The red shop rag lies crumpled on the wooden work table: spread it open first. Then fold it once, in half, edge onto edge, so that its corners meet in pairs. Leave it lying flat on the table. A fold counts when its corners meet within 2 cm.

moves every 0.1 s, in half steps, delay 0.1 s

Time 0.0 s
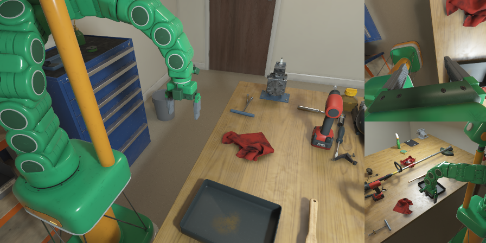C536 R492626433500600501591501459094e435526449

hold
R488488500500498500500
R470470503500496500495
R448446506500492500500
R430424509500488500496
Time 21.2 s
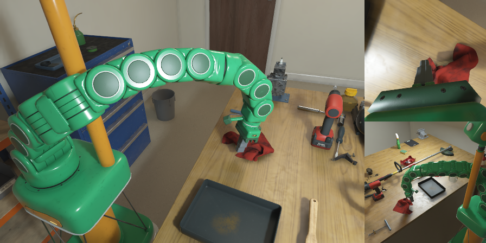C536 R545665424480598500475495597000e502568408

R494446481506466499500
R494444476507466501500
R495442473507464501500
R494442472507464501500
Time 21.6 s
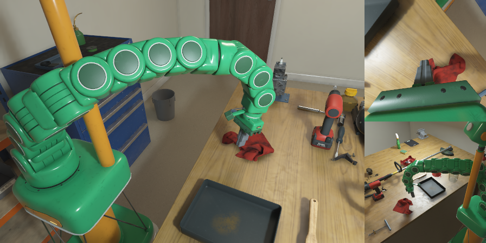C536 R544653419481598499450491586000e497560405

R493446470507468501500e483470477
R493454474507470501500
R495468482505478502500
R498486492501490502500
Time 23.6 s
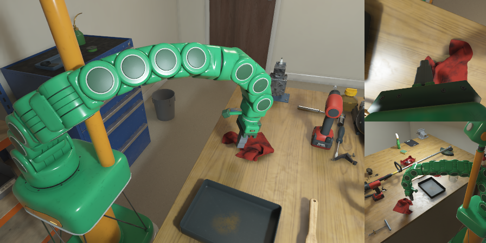C536 R545661425482598501492497600000e499565408

R498518513497516499500
R501508506499508498500
R501502502
R500500500500500500500
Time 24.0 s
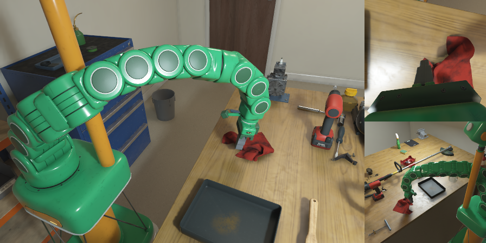C536 R545666428482598501505500600000e500567410

hold
hold
R501518497500500500517e506506506
R501536497500500500521e511512512
R499536498e510514510
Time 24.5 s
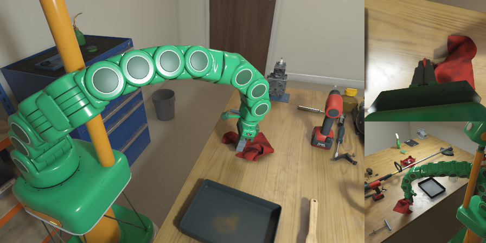C536 R545669427482598501506500600013e501567411

R499524498
R500518500
R500516500
R500510500
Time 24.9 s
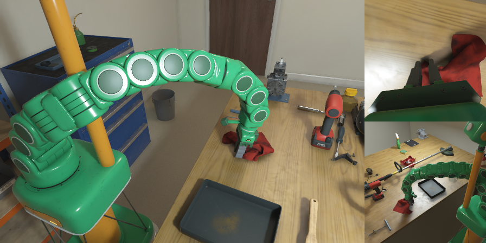C536 R545674427482598501505500600021e503571412

hold
hold
R500504500500500500494
hold
hold
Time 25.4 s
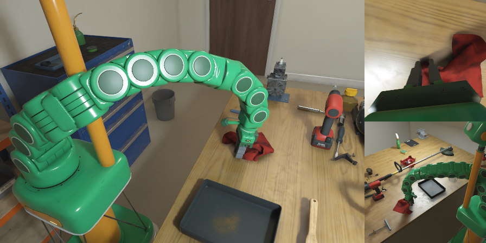C536 R545675427482598501505500600016e503571412

hold
R500502500500500500495
hold
hold
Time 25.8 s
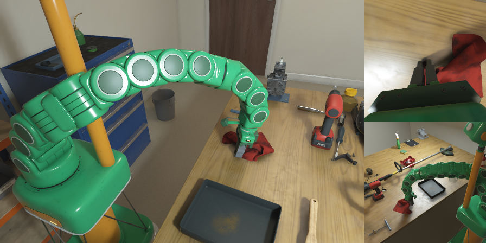C536 R545675427482598501505500600010e503571412

hold
R500504500500500500497
hold
R498502501500500500503
hold
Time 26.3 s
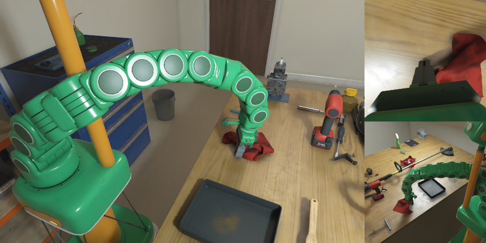C536 R545675427482598501505500600005e503571412

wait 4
R500504500500500500497
hold
hold
hold
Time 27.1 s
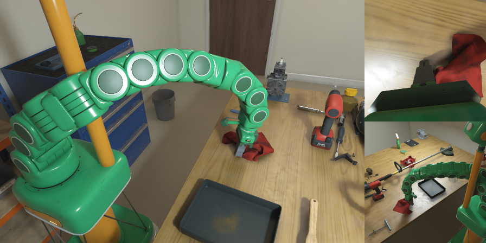C536 R545675427482598501505500600001e502571412

hold
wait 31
R499482494504488503500
R498462488509474504500
R497454486511470503500
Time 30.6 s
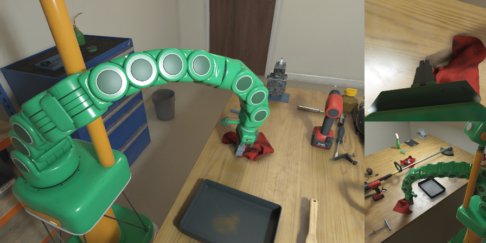C536 R545672426481598502499498600001e502570411

R496456489510472501500
R498474492505482502500
hold
hold
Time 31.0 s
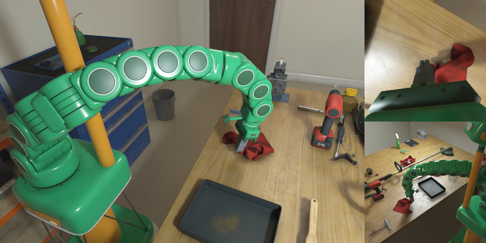C536 R544665424480598504482492598001e501566407

hold
hold
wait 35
R499480494505486502500
R498462488510474501500
